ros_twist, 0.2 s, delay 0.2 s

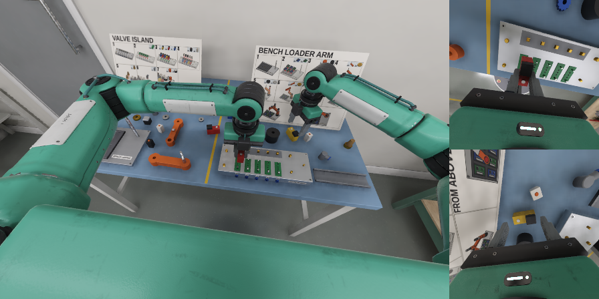R 634 -216 63, 0 -1 -100, -91 -41 0, 70. L 444 -2 98, 0 1 -100, 5 -100 -1, 21. Base. Camera 129 9 547, 58 8 -81, 14 -99 0

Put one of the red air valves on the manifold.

right_twist: {linear: {x: 0.000, y: 0.000, z: 0.000}, angular: {x: 0.00, y: 0.00, z: 0.00}}
right_gripper: {position: 0.070}
left_twist: {linear: {x: -0.007, y: -0.021, z: -0.061}, angular: {x: 0.00, y: 0.00, z: -0.02}}
left_gripper: {position: 0.011}
cmd_vel: {linear: {x: 0.000, y: 0.000}, angular: {z: 0.00}}
